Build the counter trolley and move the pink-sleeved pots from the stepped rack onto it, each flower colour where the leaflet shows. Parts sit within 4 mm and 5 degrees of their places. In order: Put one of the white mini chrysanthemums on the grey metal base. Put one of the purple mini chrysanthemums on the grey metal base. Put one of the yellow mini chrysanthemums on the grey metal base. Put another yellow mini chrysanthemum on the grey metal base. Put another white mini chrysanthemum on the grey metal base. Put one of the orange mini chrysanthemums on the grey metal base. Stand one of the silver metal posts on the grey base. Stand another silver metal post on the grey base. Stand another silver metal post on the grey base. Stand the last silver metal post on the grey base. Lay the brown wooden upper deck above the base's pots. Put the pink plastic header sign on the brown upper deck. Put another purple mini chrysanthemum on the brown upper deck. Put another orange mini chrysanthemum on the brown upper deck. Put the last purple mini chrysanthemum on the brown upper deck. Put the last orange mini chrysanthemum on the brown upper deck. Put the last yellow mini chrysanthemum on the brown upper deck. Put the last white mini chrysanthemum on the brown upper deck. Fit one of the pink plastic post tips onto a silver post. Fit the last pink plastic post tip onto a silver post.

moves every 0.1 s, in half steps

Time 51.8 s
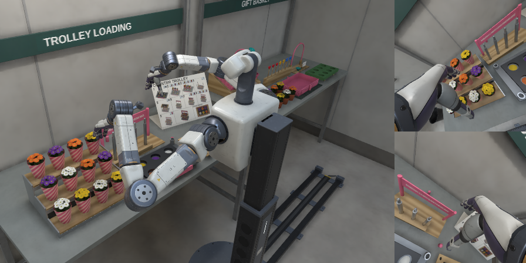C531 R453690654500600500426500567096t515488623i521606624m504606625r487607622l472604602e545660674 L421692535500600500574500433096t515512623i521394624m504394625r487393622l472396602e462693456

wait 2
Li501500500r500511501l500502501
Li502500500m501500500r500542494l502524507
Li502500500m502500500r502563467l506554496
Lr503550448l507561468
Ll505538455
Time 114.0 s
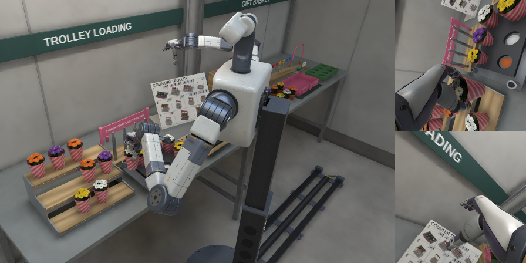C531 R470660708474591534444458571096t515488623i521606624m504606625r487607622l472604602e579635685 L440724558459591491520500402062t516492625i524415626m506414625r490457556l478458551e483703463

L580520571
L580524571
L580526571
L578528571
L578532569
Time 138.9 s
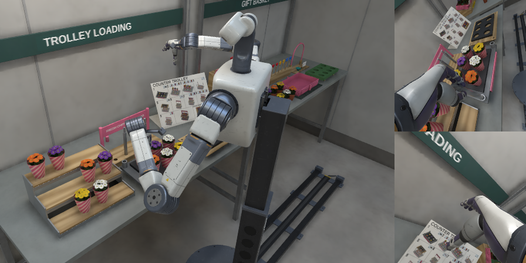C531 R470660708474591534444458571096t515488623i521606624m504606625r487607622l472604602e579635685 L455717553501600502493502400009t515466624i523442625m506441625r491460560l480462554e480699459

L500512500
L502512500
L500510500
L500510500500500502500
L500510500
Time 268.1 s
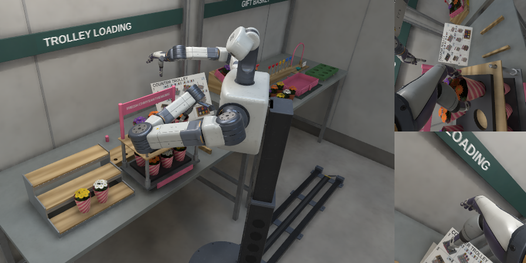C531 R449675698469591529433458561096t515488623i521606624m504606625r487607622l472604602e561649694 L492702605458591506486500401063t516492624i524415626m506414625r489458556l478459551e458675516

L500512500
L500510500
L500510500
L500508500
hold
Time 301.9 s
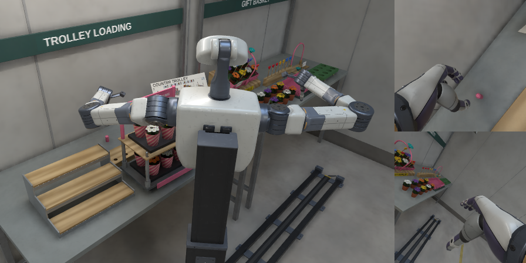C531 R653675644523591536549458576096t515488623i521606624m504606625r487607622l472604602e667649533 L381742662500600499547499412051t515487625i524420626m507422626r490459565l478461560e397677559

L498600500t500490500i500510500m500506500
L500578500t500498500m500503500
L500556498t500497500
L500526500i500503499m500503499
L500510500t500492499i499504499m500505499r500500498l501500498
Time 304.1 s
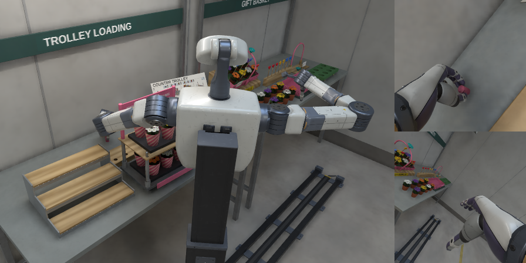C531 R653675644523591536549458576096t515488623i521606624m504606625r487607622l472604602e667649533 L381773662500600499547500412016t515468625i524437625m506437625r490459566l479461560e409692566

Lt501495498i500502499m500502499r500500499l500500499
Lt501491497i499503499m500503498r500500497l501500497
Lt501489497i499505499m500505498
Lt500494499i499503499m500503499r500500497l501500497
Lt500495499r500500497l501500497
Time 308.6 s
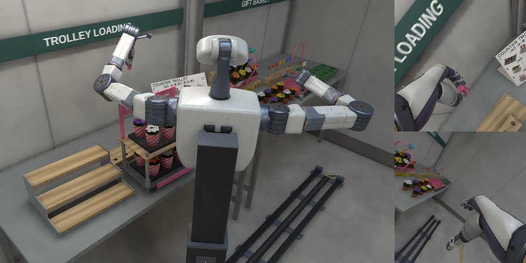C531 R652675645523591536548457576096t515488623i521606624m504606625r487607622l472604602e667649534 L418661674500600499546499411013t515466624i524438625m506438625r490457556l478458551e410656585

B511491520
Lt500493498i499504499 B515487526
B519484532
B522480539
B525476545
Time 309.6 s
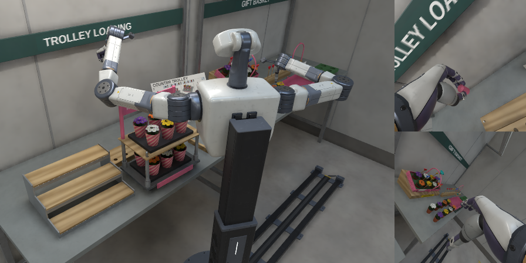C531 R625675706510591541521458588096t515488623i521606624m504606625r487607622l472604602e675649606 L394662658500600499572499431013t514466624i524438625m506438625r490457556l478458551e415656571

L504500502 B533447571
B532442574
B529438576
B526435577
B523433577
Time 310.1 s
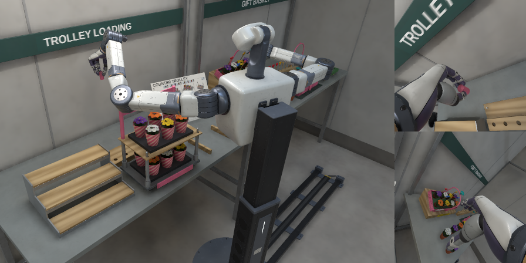C531 R601675744500591542498458591096t515488623i521606624m504606625r487607622l472604602e674649665 L389662639500600499587499451013t514466624i524438625m506438625r490457556l478458551e435656558

B519431578
B515429579
B510430577
B505432575
B502433575
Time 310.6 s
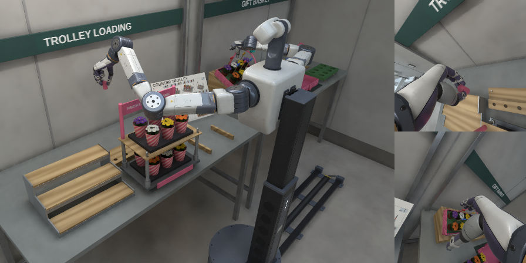C531 R569675775486591540469458585096t515488623i521606624m504606625r487607622l472604602e666649719 L402662608501600499598499482013t514466624i524438625m506438625r490457556l478458551e468656546

B498437571
B494441568
B492446564
B491451561
B489456556
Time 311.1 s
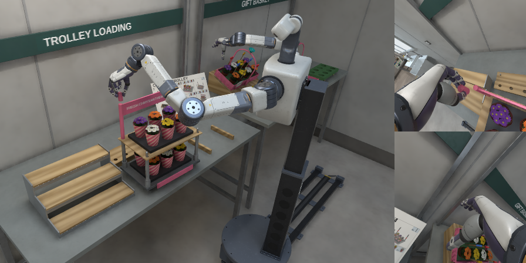C531 R544675784476591535448458575096t515488623i521606624m504606625r487607622l472604602e652649755 L426661580500600500600500508013t514466624i524438625m506438625r490457556l478458551e505656537

B488461551
B489466545
B489471540
B489477534
B491482527
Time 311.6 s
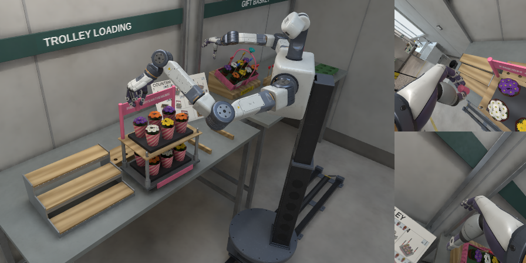C531 R530675783471591530437458565096t515488623i521606624m504606625r487607622l472604602e641649771 L447662561501600500597499524013t514466624i524438625m506438625r490457556l478458551e532656533

B494487521
B496491514
B498495507
hold
hold
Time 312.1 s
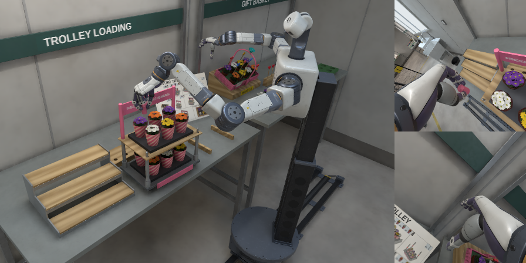C531 R525675781469591529434458562096t515488623i521606624m504606625r487607622l472604602e637649775 L453662556501600500596499529013t514466624i524438625m506438625r490457556l478458551e540656532

hold
hold
hold
hold
L504520494
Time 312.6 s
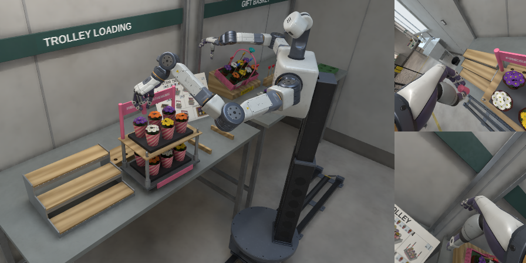C531 R525675781469591529434458562096t515488623i521606624m504606625r487607622l472604602e637649775 L453662556501600500596499529013t514466624i524438625m506438625r490457556l478458551e540656532

L507544488500498500500
L509574487
L507594488500498500500
L504608492500498500500
L502608496
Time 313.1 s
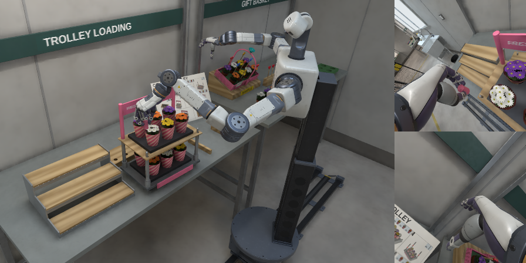C531 R526675781469591529434458562096t515488623i521606624m504606625r487607622l472604602e637649775 L455679553501600499595499530013t514466624i524438625m506438625r490457556l478458551e546666526

L500608498
L500600498e523530487
L500580500
L502554500t501493498i499505498m501504498
L502528500
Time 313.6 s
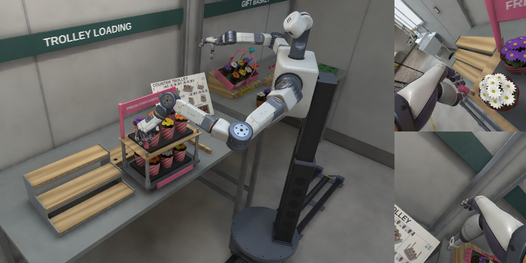C531 R525675781469591529434458562096t515488623i521606624m504606625r487607622l472604602e637649775 L455705553501600500595499531013t514466624i524438625m506438625r490457556l478458551e551673523

L500508500
hold
L500500500
hold
hold
hold
L500500498
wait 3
L500502500
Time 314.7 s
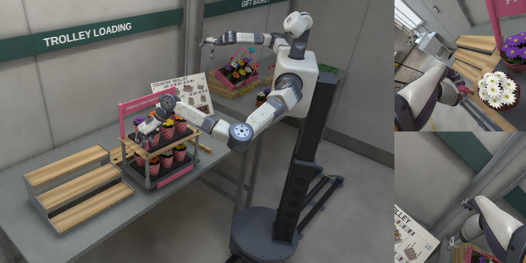C531 R525675781469591529434458562096t515488623i521606624m504606625r487607622l472604602e637649775 L455706553501600500595499531013t515466624i524439625m507438625r490457556l478458551e551674523

L500506500t502492498i499504499
L502510500
L502512500
L500512500
L498512500
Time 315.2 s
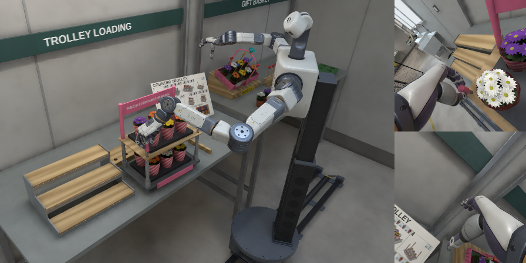C531 R525675781469591529434458562096t515488623i521606624m504606625r487607622l472604602e637649775 L455708553501600499595499531013t516466624i524438625m507438625r490457556l478458551e552675523

L500512500
L500512500
L500512500
L500512500
L500512500
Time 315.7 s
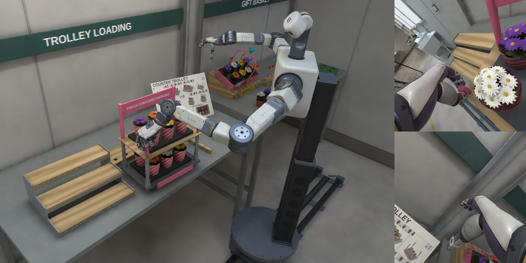C531 R525675781469591529434458562096t515488623i521606624m504606625r487607622l472604602e637649775 L455712553501600499595499531013t516466624i524438625m507438625r490457556l478458551e552676523

L500512500
L500512502
L500510502t500492498m500503499
L500512500
L500512500
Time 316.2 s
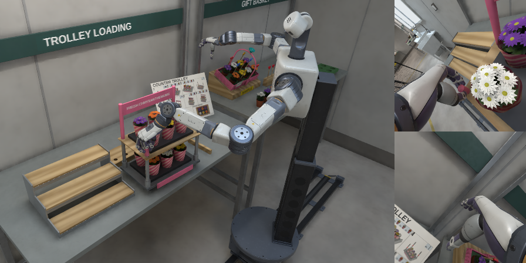C531 R525675781469591529434458562096t515488623i521606624m504606625r487607622l472604602e637649775 L455715553501600499595499531013t515466624i524438625m507438625r490457556l478458551e553677523

L500512500
hold
hold
hold
Lt500496499i500502500m500502500
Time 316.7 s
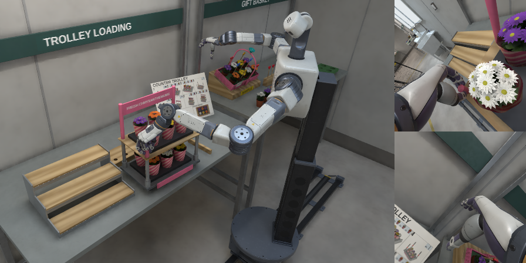C531 R525675781469591529434458562096t515488623i521606624m504606625r487607622l472604602e637649775 L455716553501600500595499531013t515466624i524438625m507438625r490457556l478458551e553677523

Lt500501500i500501500m500501500
Lt500502500i500498500m500498500
Lt500504500i500496500m500496500
Lt500511500i500489500m500489500r500501502l500501501
Lt500511500i500490500m500490500r500500504l501503503
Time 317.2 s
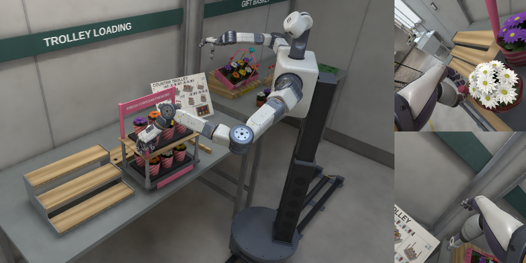C531 R525675781469591529434458562096t515488623i521606624m504606625r487607622l472604602e637649775 L455716553501600499595499531024t515472624i524433625m507433625r490457557l478458551e553677523

Lt500507500i500494500m500495500r500501504l500501504
Li500499500l500501503
Lr501503504l500500502
Lr500502505l500500503
hold
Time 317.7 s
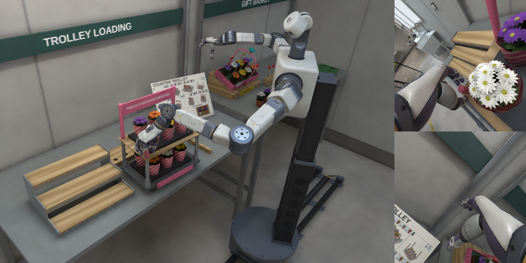C531 R525675781469591529434458562096t515488623i521606624m504606625r487607622l472604602e637649775 L455716553501600499595499531036t515479624i524428625m507428625r490460562l478460555e553677523

Lr500500502l501500502
Lr500500501l501500502
hold
Ll500500501
L500484500
L500456500l500501501
L503428510
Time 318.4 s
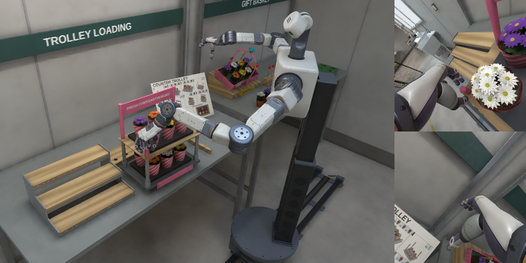C531 R525675781469591529434458562096t515488623i521606624m504606625r487607622l472604602e637649775 L455712553501600500595499531036t515479624i524428625m507428625r490460566l478461559e552676523

L506408524500502500500
L509402543500504500500e475468512
L512404561500506500500e469468520
L513412573500506500500
L515420581500508500500
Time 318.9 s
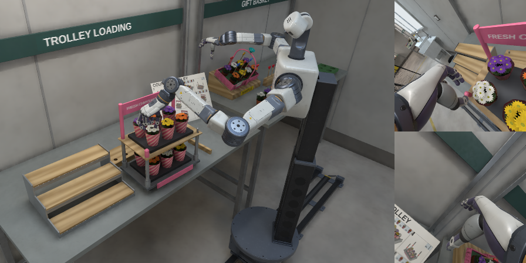C531 R526675781469591529434458562096t515488623i521606624m504606625r487607622l472604602e637649775 L458690563500600500596500528036t515479624i524428625m507428625r490460566l478461560e546669527

L517428587500508498500
L518434591500508498500
L518438595500508500500
L520444599500510500500
L520452599500510500500
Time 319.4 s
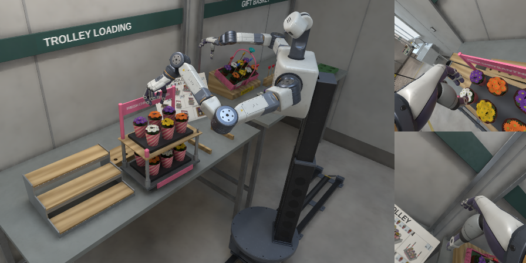C531 R525675781469591529434458562096t515488623i521606624m504606625r487607622l472604602e637649775 L463670590500600500598500520036t515479624i524428625m507428625r490460566l478461560e535664541

L520458603500508500500e466472562
L519464605500508500500
L521470610500510500500
L521482610500510500500
L521492612500510500500
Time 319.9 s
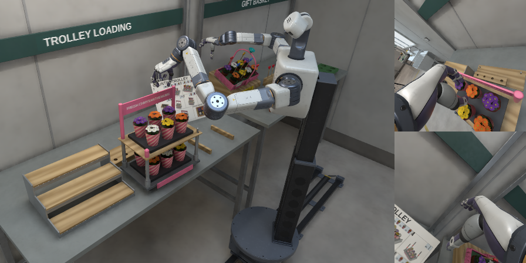C531 R525675781469591529434458562096t515488623i521606624m504606625r487607622l472604602e637649775 L469662618500600499599500511036t515479624i524428625m507428625r490460566l478461560e527658560

L521504610502510500500
L523518610502510500500
L522534604500510500500e494508566
L520550599500510500500e498516560
L517566587500508500500e503528552
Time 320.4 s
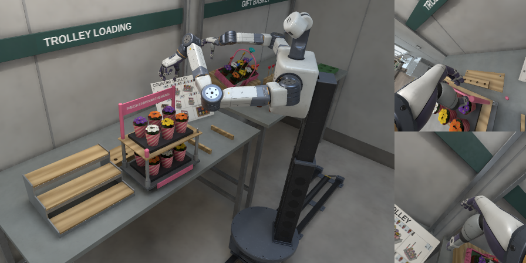C531 R525675781469591529434458562096t515488623i521606624m504606625r487607622l472604602e637649775 L474666644500600499600500503036t515479624i524428625m507428625r490460566l478461560e525659578

L515582577500506500500e507542545
L512592563502506500500e508544531
L511602551
L508608539500504500500
L506610528
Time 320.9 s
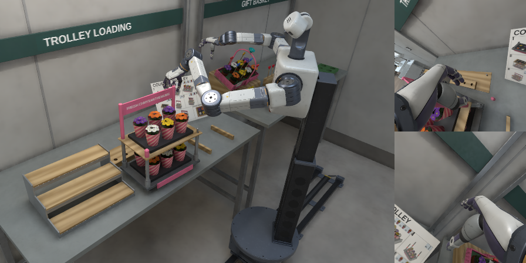C531 R525675781469591529434458562096t515488623i521606624m504606625r487607622l472604602e637649775 L478693662500600499600500497036t515479624i524428625m507428625r490460566l478461560e527672587

L505612520
L503614514502502500500
L501614508e518548495
L500612502
L498614498
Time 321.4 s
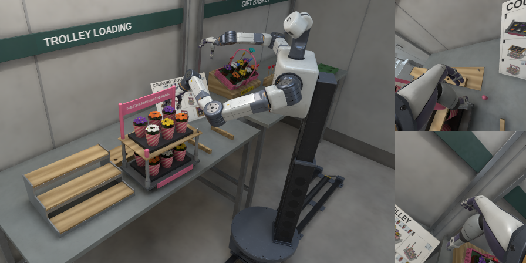C531 R525675781469591529434458562096t515488623i521606624m504606625r487607622l472604602e637649775 L478723666501600500600499496036t515479624i524428625m507428625r490460566l478461560e532685587

L500614500
L500612500
L500608500e521536509
L502594500e517526511
L500572500
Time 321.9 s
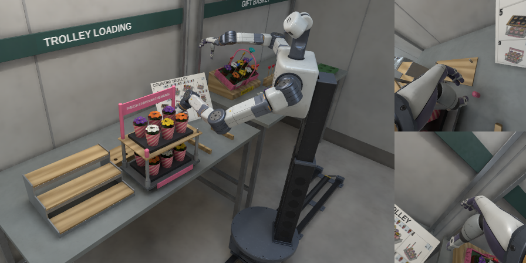C531 R525675781469591529434458562096t515488623i521606624m504606625r487607622l472604602e637649775 L478752666501600500600499496036t515479624i524428625m507428625r490460566l478461560e539696589

L500544500
L500518500
hold
hold
hold
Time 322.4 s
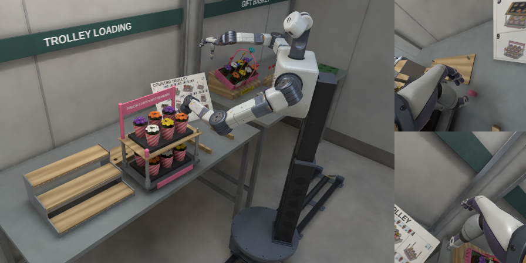C531 R525675781469591529434458562096t515488623i521606624m504606625r487607622l472604602e637649775 L478758666500600500600500496036t515479624i524428625m507428625r490460566l478461560e540698590

L500520500
L500540500
L500552500
L498554500
L500550500
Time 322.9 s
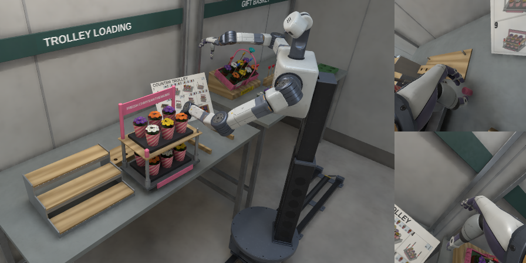C531 R525675781469591529434458562096t515488623i521606624m504606625r487607622l472604602e637649775 L478769666501600500600499496036t515479624i524428625m507428625r490460566l478461560e543701593

L500536500
L500520500
hold
hold
hold
Lt500488500i500512500m500512500
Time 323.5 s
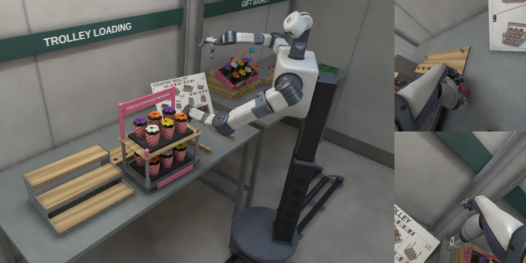C531 R525675781469591529434458562096t515488623i521606624m504606625r487607622l472604602e637649775 L478773666500600500600500496035t515478625i524428625m507428625r490460566l478461560e544702595

hold
Lt500488500i500512500m500512500
Lt500496499i499502499m499502499l501500499
Lt501492497i499503498m499502498r500499498l501499498
Lt501488496i499504498m499504497r500500497l501500497
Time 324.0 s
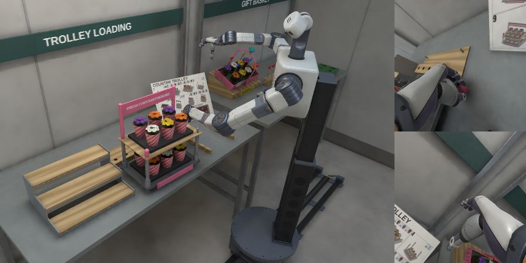C531 R525675781469591529434458562096t515488623i521606624m504606625r487607622l472604602e637649775 L478773666500600500600500496014t515468624i524438625m506438625r490460565l479461558e544702595

Lt501490497r500500497l501500497
Li499506498r500500497l501500497
Lm500505498r500500497
Lr500500497l500500498
Li499505499r500500497l500500498
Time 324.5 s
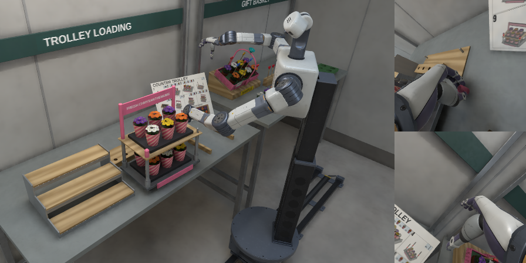C531 R525675781469591529434458562096t515488623i521606624m504606625r487607622l472604602e637649775 L478773666500600500600500496013t515467624i524439625m506439625r490460561l479461555e544702595

L502488500
L504466498t500491497r500499497l500499498
L516444497500506500500e484488463
L538432494500516500500e482488443
L559428492500526500500r500499499l500499499e486490429
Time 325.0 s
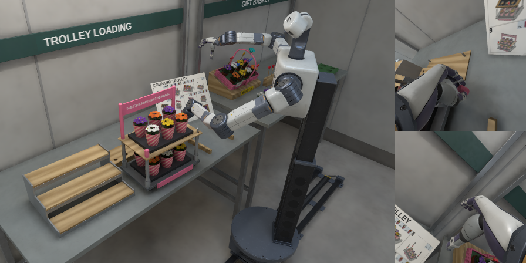C531 R525675781469591529434458562096t515488623i521606624m504606625r487607622l472604602e637649775 L484760665500600500599500489013t515467624i524439625m506439625r490459557l479460552e542700588

L571424486500532500500e489490423
L577426483498534500500e491486425
L577428479498536498500t499491498r499498499l500499499
L570430474498538498500
L564432470500538498500
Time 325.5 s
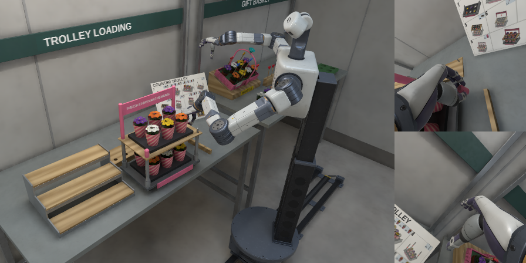C531 R525675781469591529434458562096t515488623i521606624m504606625r487607622l472604602e637649775 L503741660499600500591501458013t514467624i524439625m506439625r490457556l478458551e539696568

L558436466500538498500
L553438461500540498500
L545440457500540498500e498456430
L539440452500538498500e500450430
L531442450498538498500
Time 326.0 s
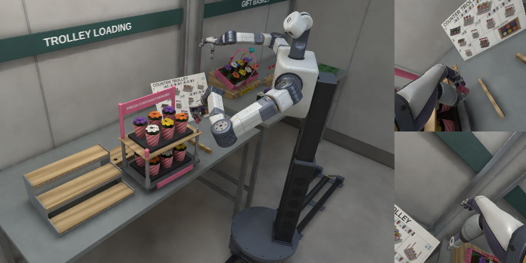C531 R525675781469591529434458562096t515488623i521606624m504606625r487607622l472604602e637649775 L514727650500600500573500432013t514467624i524439625m506439625r490457556l478458551e539687550

L525444445500538498500
L518446441500538498500
L512448437500538500500
L504450434500538500500
L498454430500538498500
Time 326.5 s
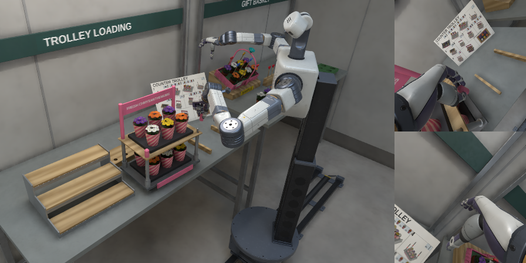C531 R525675781469591529434458562096t515488623i521606624m504606625r487607622l472604602e637649775 L519711632499600499542500409013t514467624i524439625m506439625r490457556l478458551e544674531

L491456425500538498500
L485460421500538498500
L481468423500536498500i499505498m501504499
L477478426500534500500
L480496441500526500500
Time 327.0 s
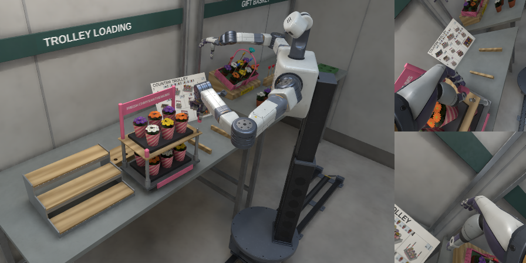C531 R526675781469591529434458562096t515488623i521606624m504606625r487607622l472604602e637649775 L515703612499600500511500401013t514467624i524439625m507439625r490457556l478458551e553666518

L486516465500514500500
L493520486498506498500
L498512494
hold
hold
L500500500
